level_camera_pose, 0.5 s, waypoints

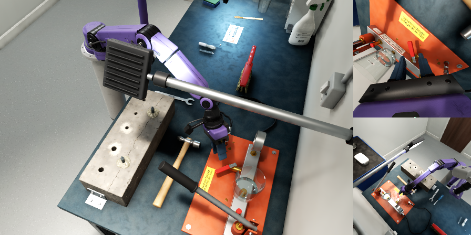R 150 858 463, 23 89 -39, -33 45 83, 34. Camera 983, 0 81 59, 100 0 0
R537714366523589461467545583034

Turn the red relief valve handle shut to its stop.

R542730358524589461465546582034
